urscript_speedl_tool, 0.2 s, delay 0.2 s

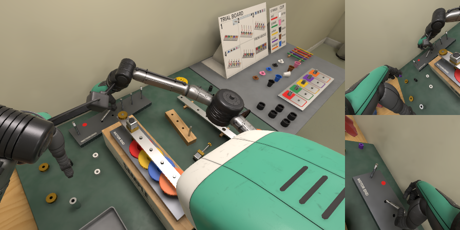R -217 560 509, 0 100 0, -94 0 35, 14, tips 17 26 106, 17 67 108, 6 44 75, -10 40 66, -22 40 59. L -212 374 210, 0 100 0, 63 0 -78, 96, tips 15 12 123, 21 -106 124, 4 -106 125, -13 -107 122, -28 -104 102. Base. Camera 621, 6 75 66, 100 -8 0

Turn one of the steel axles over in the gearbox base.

speedl(in_tool([0.001, 0.003, 0.001, 0.00, 0.00, 0.00]), a=5) # right
rq_move(218) # right
set_thumb([-0.001, 0.001, 0.001]) # right
set_index([-0.001, 0.000, 0.005]) # right
set_middle([0.000, 0.000, 0.000]) # right
set_ring([0.000, 0.000, 0.005]) # right
set_little([0.000, 0.000, 0.000]) # right
speedl(in_tool([0.000, 0.000, 0.000, 0.00, 0.00, 0.00]), a=5) # left
rq_move(0) # left
set_thumb([0.000, 0.000, 0.000]) # left
set_index([0.000, 0.000, 0.000]) # left
set_middle([0.000, 0.000, 0.000]) # left
set_ring([0.000, 0.000, 0.000]) # left
set_little([0.000, 0.000, 0.000]) # left
set_base([0.000, 0.000, 0.00])
